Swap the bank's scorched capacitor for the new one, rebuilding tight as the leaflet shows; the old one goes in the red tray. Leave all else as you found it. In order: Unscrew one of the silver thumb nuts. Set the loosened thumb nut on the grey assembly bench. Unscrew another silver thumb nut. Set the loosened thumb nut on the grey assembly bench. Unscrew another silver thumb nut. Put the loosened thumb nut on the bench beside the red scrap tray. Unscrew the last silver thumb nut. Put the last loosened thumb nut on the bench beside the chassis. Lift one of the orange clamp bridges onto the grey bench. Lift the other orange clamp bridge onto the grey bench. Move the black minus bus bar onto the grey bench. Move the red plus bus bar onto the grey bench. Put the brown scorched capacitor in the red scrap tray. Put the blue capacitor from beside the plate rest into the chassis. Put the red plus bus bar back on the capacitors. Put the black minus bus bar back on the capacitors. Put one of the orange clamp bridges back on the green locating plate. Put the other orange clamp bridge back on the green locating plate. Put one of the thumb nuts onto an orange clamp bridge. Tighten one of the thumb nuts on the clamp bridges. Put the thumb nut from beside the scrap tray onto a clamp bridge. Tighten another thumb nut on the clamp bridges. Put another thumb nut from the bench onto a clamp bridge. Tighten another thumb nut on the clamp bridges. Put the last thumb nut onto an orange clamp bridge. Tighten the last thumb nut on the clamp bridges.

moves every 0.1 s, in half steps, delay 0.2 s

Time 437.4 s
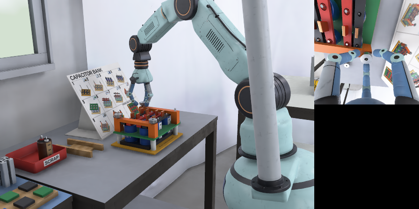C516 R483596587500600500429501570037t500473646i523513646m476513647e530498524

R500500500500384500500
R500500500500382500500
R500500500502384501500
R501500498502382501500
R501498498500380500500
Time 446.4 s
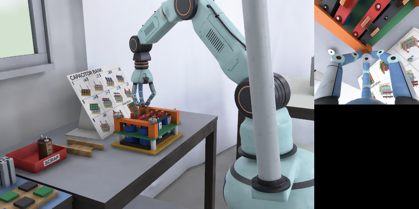C516 R483596588500600500408501539022t500480646i516511646m483508646e530498525

R497500497500618500500
R497500497500620500500
R497498497499618502500
R497500497499616502500
R496500499500618500500
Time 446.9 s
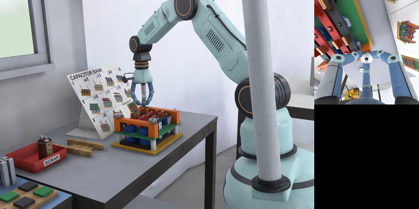C516 R483597588501600500496500600022t500480646i517510646m484509646e530498525

R496498499500616500500
R496498499500616500500
R496500499500618500500
R496500499500618500500
R498498499500618500500t500516492i481487489m519488488
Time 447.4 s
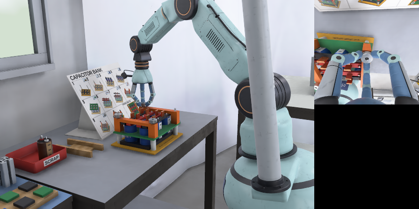C516 R483597587500600500588500548022t500481646i517510646m484509646e530498524

R497500501500618500500t500505498i493496497m507496497
R497500501500612500500t500499500i500501500m499500500
R498500499500568500500t500497500i502502500m497501500
Rt500495500i503502500m495502500
R500500500t500494500i504502500m493503500
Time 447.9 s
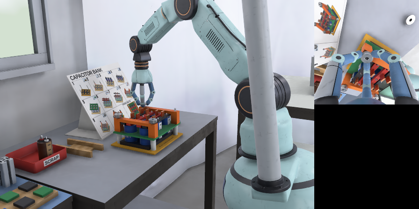C516 R483597587500600500582500443025t500479646i519511647m484510646e530498524

R500500500500500500500t500496500m495503500
Ri502501500
R500500500500492500500
R500500500500450500500
R500500500500406500500
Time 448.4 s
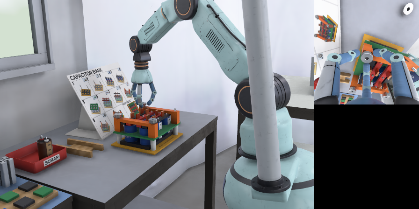C516 R483597587500600500575500434037t500473646i523513647m477513646e530498524

R500500500500386500500
R500500500500382500500
R500500500499384502500
R500500500499382502500
R500500500500380500500
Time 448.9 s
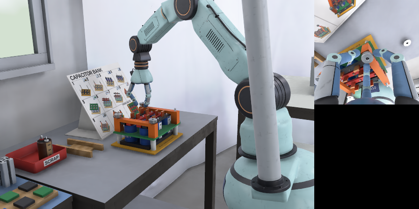C516 R483597587500600500599500511038t500473646i523513647m477514646e530498524

R500500500502382501500
R500500500499384502500
R500500500500382500500
R499500502500382500500
R500500500500382500500
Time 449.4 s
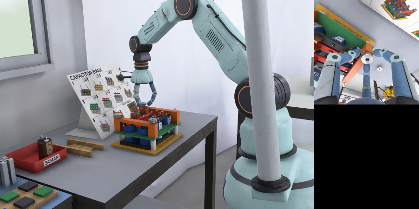C516 R483596587500600499533501594038t500473646i523513647m477514646e530498524

R500500500500384500500
R500500500499382502500
R500500500499382502500
R500500500500382500500
R500500500502384501500
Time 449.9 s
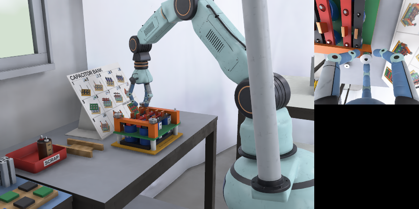C516 R483597587500600499429501571038t500473646i523513647m477514646e530498525

R500500500502382501500
R500500500500382500500
R500500500500384500500
R500500500500382500500
R500500500500382500500
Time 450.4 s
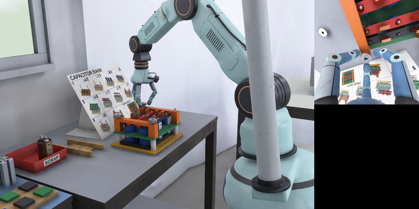C516 R483597587500600500406500466038t500473646i523513647m477514646e530498525

R500500500500382500500
R500500500502382501500t500504500i496497500m504498500
R500500500501382503500
R501500498500392500500i495497500
R500500500500432500500t500504500i495498500m504498500
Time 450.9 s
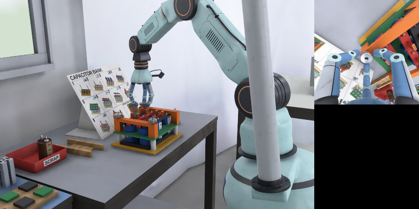C516 R483597587500600500490500400036t500474646i523513647m477513646e530498524

Ri495498500m504498501
Rt500501500i499500499m504498500
R500500500500500500500t500498500i500499499m504497500
Rt500503499i494495497m505497498
R500500500500508500500t500511496i484490493m513492493
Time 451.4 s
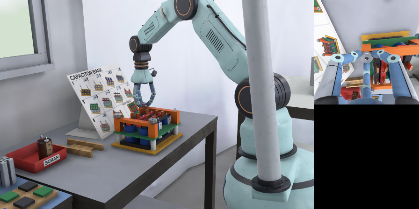C516 R483596587500600500541500409027t500478647i519512647m483510647e530498524

R500500500500550500500
R500500500500594500500t500512495i483490491m515491491
R500500500500614500500t500514494i481489490m517490490
R500500500500618500500t500516493i478488488m520489488
R500500500498618499500t500518491i476487485m522487486
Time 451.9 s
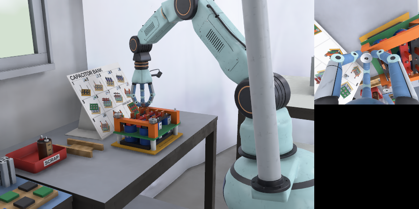C516 R483597587500600500494500400023t500479646i518510647m484509646e530498524

R500500500498620499500t500520490i474486484m524486484
R500500500499618497500t500521489i473485483m525486483
R501500498501618498500
R501500498500616500500
R501498498500618500500
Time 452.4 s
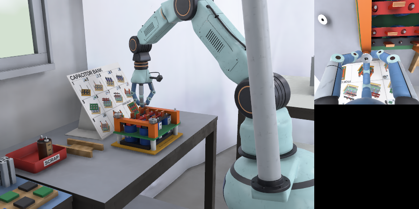C516 R483597587501600500407501463022t500479646i516510646m484509646e530498525

R501498498498618499500
R499500497498616499500
R499500496500618500500
R499498496500618500500
R499498497500620500500
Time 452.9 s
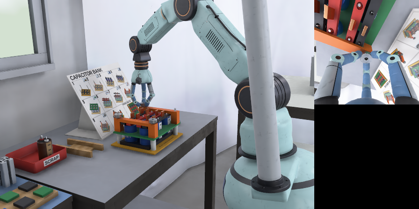C516 R483597588501600499426501567022t500480646i516510646m484509646e530498525

R499500497500618500500
R497500497500616500500
R497498497500618500500
R497498497500620500500
R497500497499618502500
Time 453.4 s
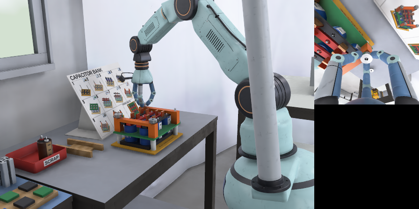C516 R483597588500600500529500596022t500480646i516511646m484509646e530498525

R496500499499618502500
R496498499498616499500
R496500499498618499500
R496500499500618500500t500515493i479487487m521489488
R498498499500616500500t500505498i492495497m507496497
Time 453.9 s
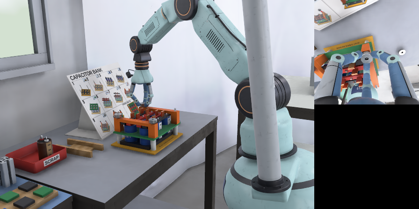C516 R483597587500600499599500515022t500480646i516511647m484510646e530498525

R498500499500610500500t500499500i500501500m499500500
R498500499500568500500t500497500i502502500m497501500
R498500499500524500500t500495500i503503500m495502500
Rt500494500i505503499m493503500
Rt500497500i505502499m495502500
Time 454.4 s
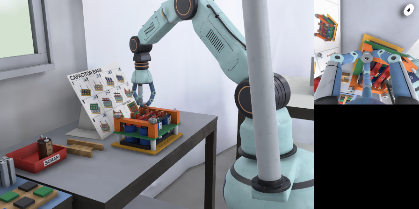C516 R483597587500600500576500435028t500478646i520512647m482511646e530498524

R500500500500492500500i503500499
R500500500500454500500
R500500500500414500500
R500500500500396500500i499500500
R500500500502392501500
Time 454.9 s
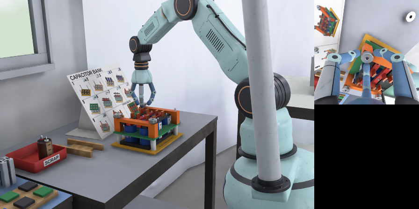C516 R483597587500600500589500455037t500474646i524514646m477513646e530498524

R500500500501392503500
R500500500499394502500
R502500501500392500500
R499500502500394500500
R500500500500392500500
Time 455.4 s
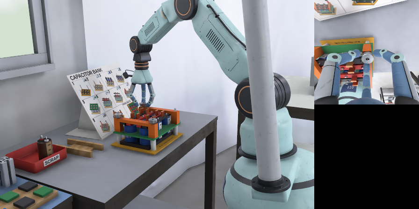C516 R483597587500600500585501552037t500474646i523514646m477513646e530498524

R500500500500392500500
R500500500500392500500
R500500500500394500500
R500500500499394502500
R500500500499392502500
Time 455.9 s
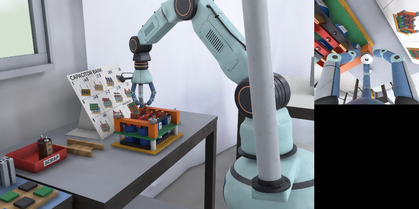C516 R483597587500600500499500600037t500474646i523514646m477513646e530498525

R500500500500394500500
R500500500500394500500
R500500500500394500500
R500500500502392501500t500503500i497498500m504498500
R500500500502394501500
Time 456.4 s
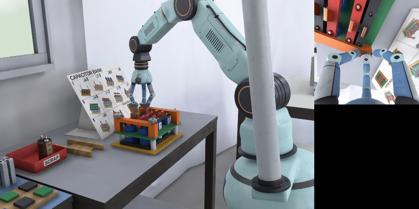C516 R483597587500600499414501551037t500474646i523514646m477513646e530498525

R500500500500400500500t500503500i497498500m504498500
R500500500500438500500t500503500i497498500m504498500
R500500500500478500500t500503500i497498500m504498500
Rt500499500i497498500m504498500
Ri496498500m500500499
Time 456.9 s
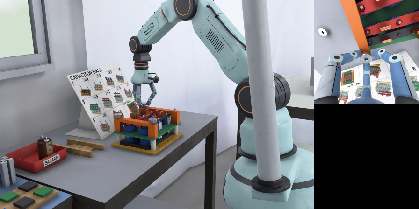C516 R483597587500600500403500475028t500477646i519511646m481511647e530498525

R500500500500508500500t500500501i501500500m502499499
R500500500500544500500t500510497i490494495m512493494
R500500500500586500500t500517493i481489489m521488488
R500500500500604500500t500514493i482491490m519488489
R500500500498604499500t500515493i480490489m521486488
